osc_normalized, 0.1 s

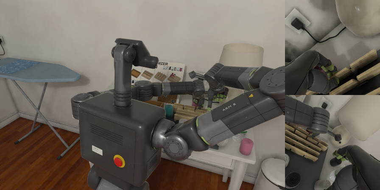R 438 -241 232, 0 0 -100, 100 0 0, 96, tips 15 -12 123, 21 106 124, 4 106 125, -13 107 122, -28 104 102. L 660 -131 48, 0 0 -100, -99 -15 0, 2, tips 15 -36 125, 24 -53 126, 6 -53 125, -10 -40 66, -21 -39 59. Camera -417 -391 738, 74 47 -48, 52 -85 -4

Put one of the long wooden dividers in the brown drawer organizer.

[0.000, 0.000, 0.000, 0.000, 0.000, 0.000, -1.00, 0.000, 0.000, 0.000, 0.000, 0.000, 0.000, 0.000, 0.000, 0.000, 0.000, 0.000, 0.000, 0.000, 0.000, 0.000, 0.000, -0.004, 0.011, 0.000, 0.000, 0.000, 1.00, 0.013, -0.063, -0.045, -0.007, 0.033, -0.020, -0.008, 0.032, -0.019, 0.000, 0.000, 0.000, 0.006, 0.000, -0.001]
